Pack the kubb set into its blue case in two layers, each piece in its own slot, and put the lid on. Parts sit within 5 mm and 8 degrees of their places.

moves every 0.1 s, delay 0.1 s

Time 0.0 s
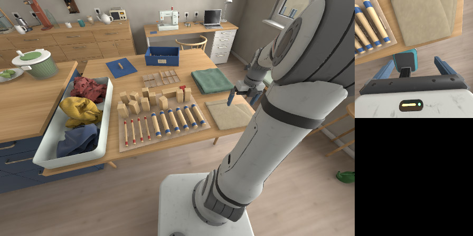C550 R579614372499600501600500506110e547515294 E497551

hold
B503500502
B511500509
B521500518
B530501529
R499501502 B537501539
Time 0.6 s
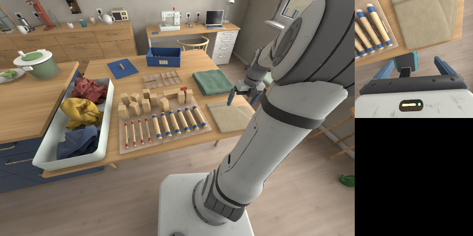C550 R579614372499600501600501506110e547515292 E497551

B543502546
B546503550
B546503550
R500500500 B541503547
B534504541
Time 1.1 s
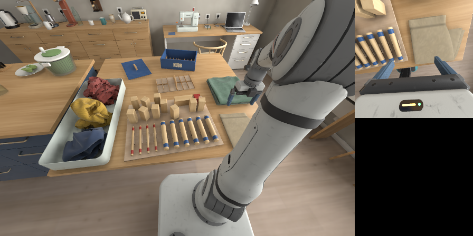C550 R579614372499600500600501506110e548515291 E497551

B526505531
B515506517
R502499497
hold
hold
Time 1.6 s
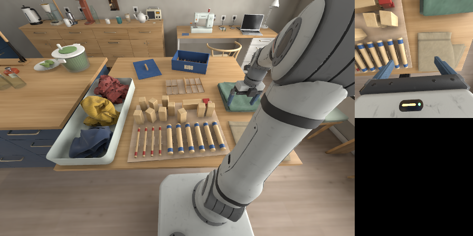C550 R579614372500600500600500506110e547515294 E497551

hold
hold
hold
B500500500
hold
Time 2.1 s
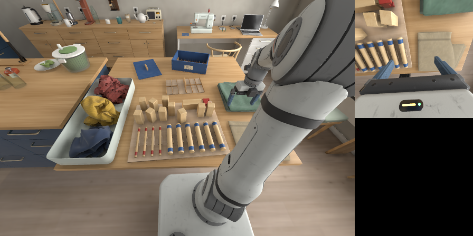C550 R579614372499600501600501506110e547515294 E497551

R500499500e499504498
Re498508496
Re498510496
Re498511495
Re498513495
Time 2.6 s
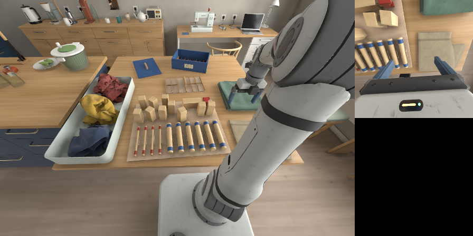C550 R579610372499600501600501506110e547514293 E497551

Re498516494
Re497518494
Re497519494
R500499500e498519495
Re498519495
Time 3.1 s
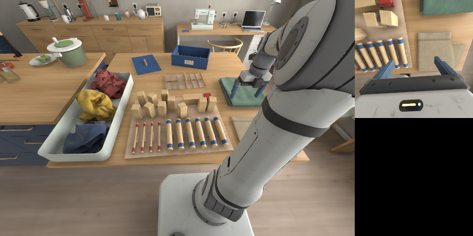C550 R579600372499600501600501506110e545513290 E497551

Re498520496
Re498520496
Re498520497
Re499520497
Re499520497
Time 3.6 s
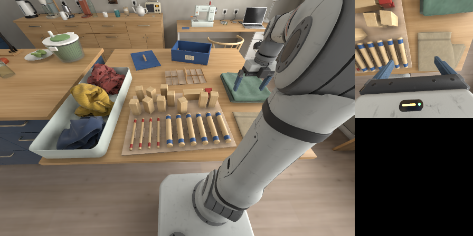C550 R579589372499600501600501506110e544512287 E497551

Re499520498
R501501500e499519499
Re500516499
Re500513500
Re500510500
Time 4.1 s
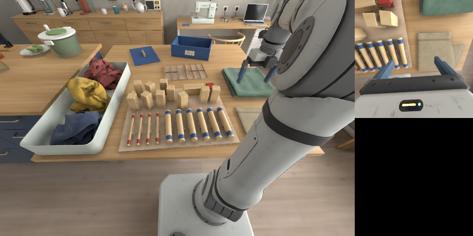C550 R579579371499600501600501506110e544513286 E497551

hold
Re500504500
hold
hold
hold
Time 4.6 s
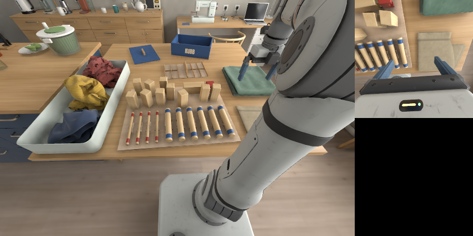C550 R579576371499600501600501506110e544513286 E497551

hold
E501492
E505472
E509450
E510442
E507456
hold
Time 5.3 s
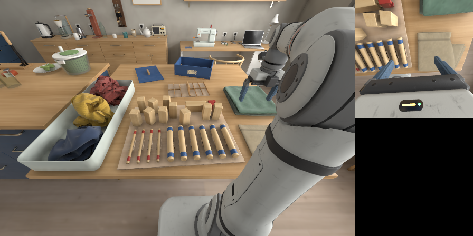C541 R583579367499600501600501504110e545516282 E499542

hold
hold
hold
hold
hold
R498506505499507503460
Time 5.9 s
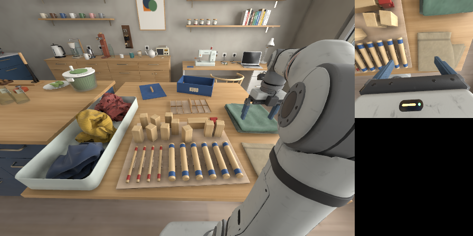C536 R585581365499600501600501502110e546518281 E500537

R497512511499514507460
R496516515497520512460
R495517516496525515466
R495517516495528515500
R494517515494528515500
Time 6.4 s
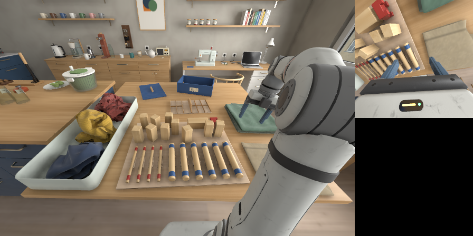C536 R583588372481598498593518469079e551520289 E500537

R494515514493528516500
R495514515491528516500
R495513515490527516500
R494512515489526516500
R494512514488526516500
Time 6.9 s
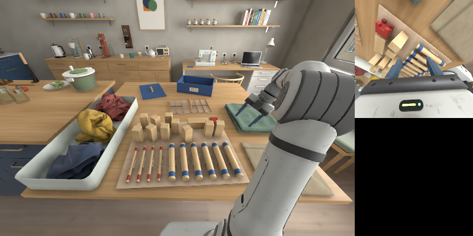C536 R580596379453588500558531424067e560525301 E500537

R494512516488525516500
R494512516487524516500
R494512517485524517500
R494513519485523517500
R494513520485521516500
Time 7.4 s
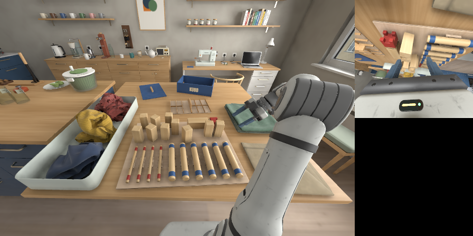C536 R576602388429570506509517402067e568532310 E500537

R495510517488516513500
R496506513492511509500
R497503508
R498501503499502502500
hold
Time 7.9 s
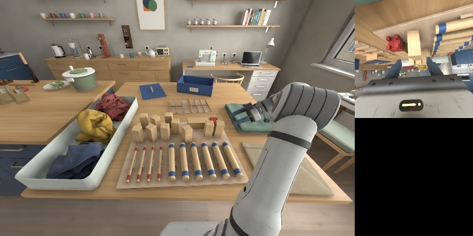C536 R574606396420559511486500401067e573538317 E500537

hold
hold
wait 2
R492511501
R484523501
R479526502500501499500
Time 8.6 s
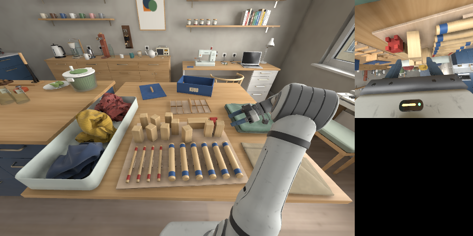C536 R572609396420558511486500401067e573538317 E500537

R479523502
R481517502
R485513502500500500460
R491507501500500500460
R496502500500500500460
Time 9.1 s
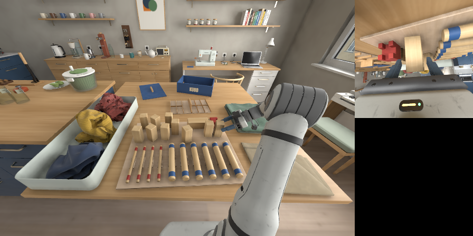C536 R562619397420559512485500401063e570538319 E500537

R499500501500500500460
R500500500500500500460
R500500500500500500490
R500500500500500500490
R500500500500500500490
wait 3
R500483500
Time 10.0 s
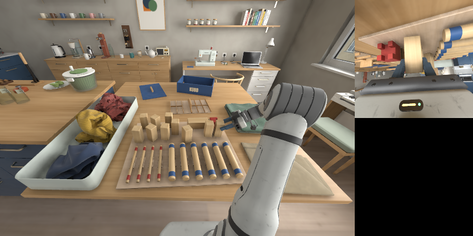C536 R562619397420559512485500401045e569538320 E500537

R500466502501499499500
R499456510506495493500
R499458521512490488500
R498469533516486483500
R498483540519484481500
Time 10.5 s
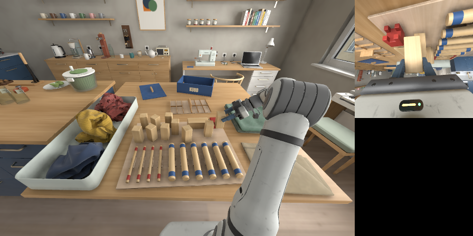C536 R561603401425565512493510401045e565534316 E500537

R497493543519483480500
R498497542519482480500
R499500540519481479500
R499502538519481480500
R499504537518480480500
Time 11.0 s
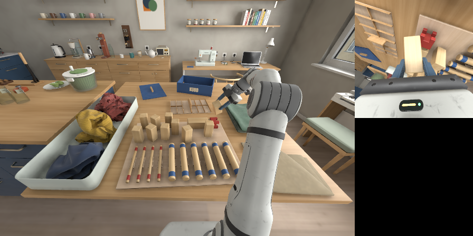C536 R560599423448584517534539414045e560539325 E500537

R499505537518479480500
R499507537518479480500
R499509535517479479500
R498512535516479479500
R498515536516479479500
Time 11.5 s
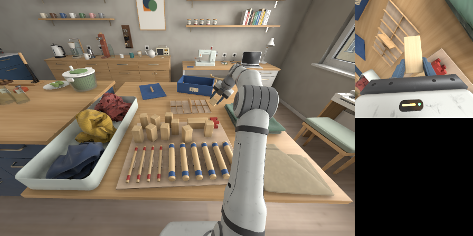C536 R558602442472591531576541449045e555544333 E500537

R499518536516479479500
R498520535516479479500
R498525534515480479500
R498528532513481481500
R499524524510486486500
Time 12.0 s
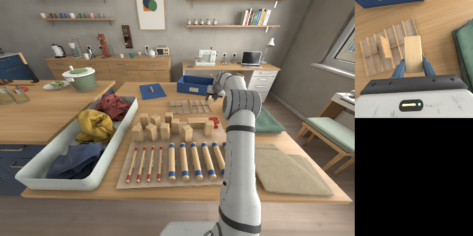C536 R557612462490586550599515493045e550551341 E500537

R500517515507491491500
R500509507504496495500
R500504503
hold
hold
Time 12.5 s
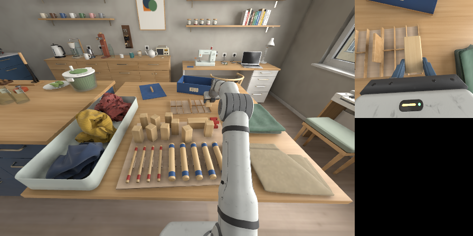C536 R556620469495581558600500508045e548555344 E500537

hold
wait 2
R500504494501500498500
R500510490502500496500
R500514492502500493500
R500517497501500491500
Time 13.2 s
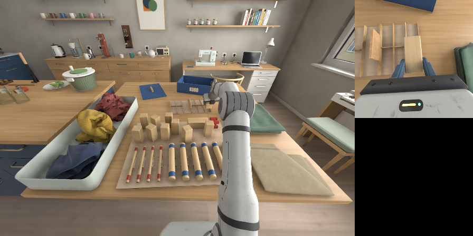C536 R556623467498580560600496508045e548553343 E500537

R499513500
R499506499500500498500
R498502499
R496501499500500501500
R498502500500500506500
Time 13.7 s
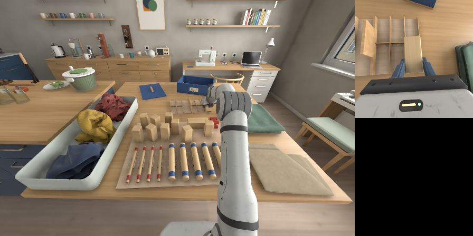C536 R556628467504580560599489508045e546553343 E500537

R502502500499500512500
R503503502499500510500
R501504503
R500504502501500500500
R501503501
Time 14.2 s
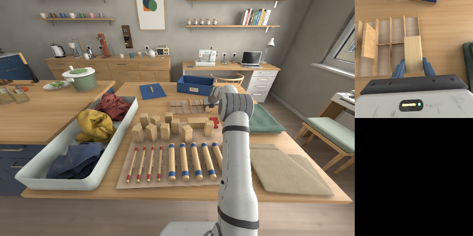C536 R556630467494580559600501508045e549555344 E500537

hold
hold
R500501501500500500514
R500501501500500500505
hold
R500500500
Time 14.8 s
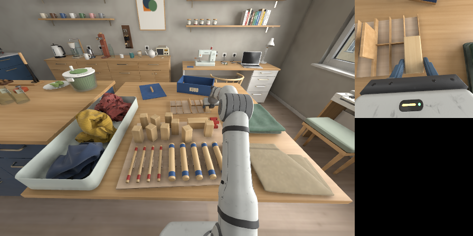C536 R556631468494580560600501508055e549556345 E500537

R500491495
R501479489
R502467482498503503500
R501462477493508509500
R501465474489513514500
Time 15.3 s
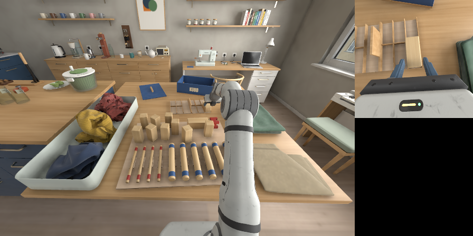C536 R557621462494581558600505505050e549550340 E500537

R501471472487517518500
R501478470485519520517
R501484469484519521500
R501488469484519521500
R501491469483520520500
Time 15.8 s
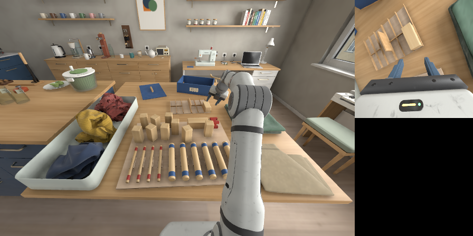C536 R557608447480590540589534469061e551544333 E500537

R500493468482520520500
R500495468482519520500
R501497468482518520500
R501498468482518519500
R500499468481518519500
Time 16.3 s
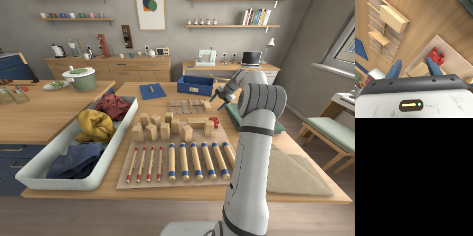C536 R558605430458588521556543430067e557541329 E500537

R500499467481518519500
R500499466480517520500
R500499464479516520500
R500499463479515519500
R500500460479514519500
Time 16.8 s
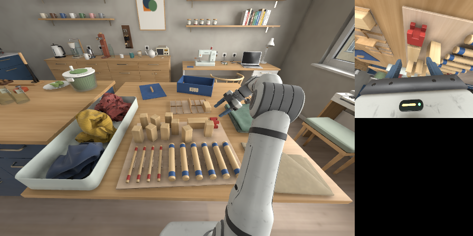C536 R558604412434575508517525405067e562539324 E500537

R500501462482511516500
R500503469486507512500
R499502480491504508500
R500501490496502504500
R500501496
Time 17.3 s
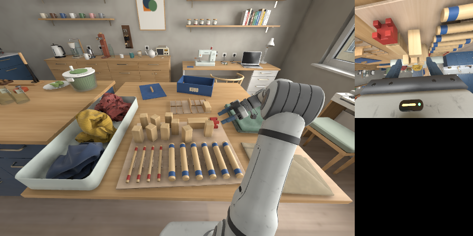C536 R559605396419559502498501400067e566536319 E500537

hold
hold
hold
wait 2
R492512500500501500500
R484524500500502500500
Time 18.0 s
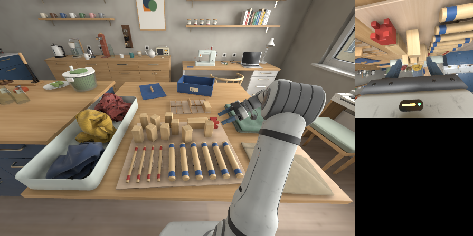C536 R558606396419559502498501400067e566536319 E500537

R479527500
R480524500500501500500
R481519501
R484513501500500500460
R490507500500500500460
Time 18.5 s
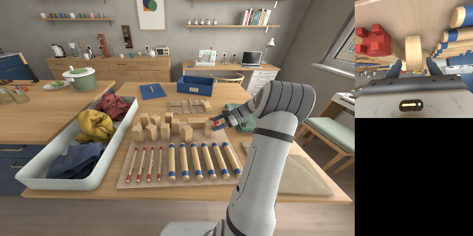C536 R548618396419559503496500400067e564537321 E500537

R496503500500500500460
R500500500500500500460
R500499500500500500460
R500499500500501500490
R500499500500500500490
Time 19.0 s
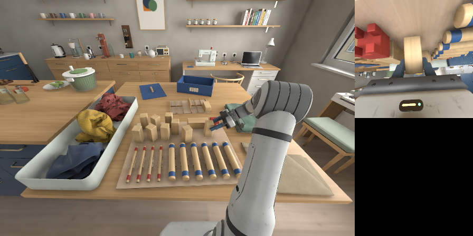C536 R546620396419559503496500400045e563537321 E500537

R501500499500500500490
R500500499
hold
hold
hold
R500483501501498498500
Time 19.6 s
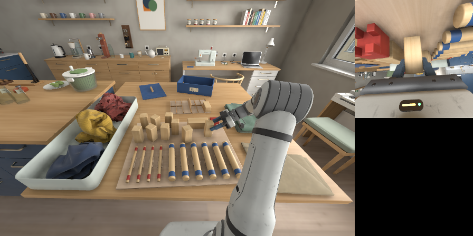C536 R546620396419559503496500400045e563537321 E500537

R499466503503495494500
R493455508507490488500
R486453516510486483500
R478461526513483480500
R473473533514481480500
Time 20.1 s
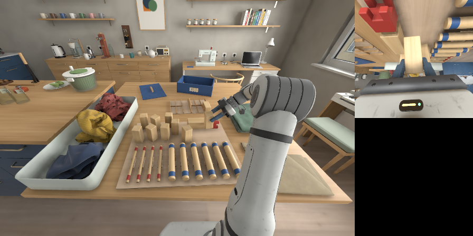C536 R543603400430571499510509401045e556532317 E500537

R471485536515481481500
R471492536516481481500
R471496534516480482500
R472499535516480482500
R473502535517480483500
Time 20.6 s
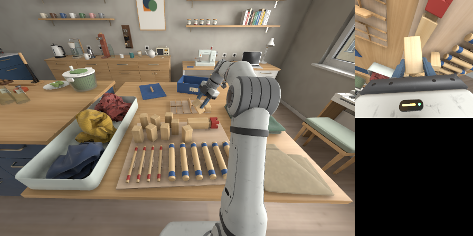C536 R528594417460591503550524417045e544535324 E500537

R472501534517479483500
R472503534517479484500
R472506535518479484500
R472509536518479485500
R471511536518479485500
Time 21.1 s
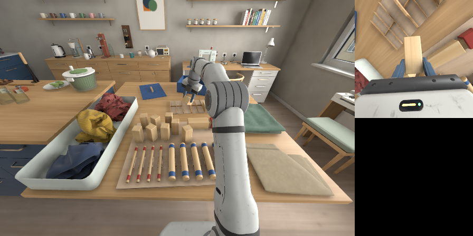C536 R512596436485596522584525452045e532540330 E500537

R470516537518478485500
R469521536518478486500
R470527534518480487500
R473531531516482488500
R480526522511487492500
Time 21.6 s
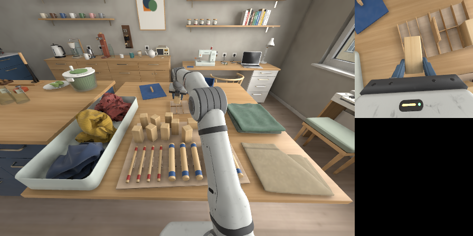C536 R496606455495587550599509494045e521547336 E500537

R489518513507492496500
R496509505
R499504501501499499500
hold
hold
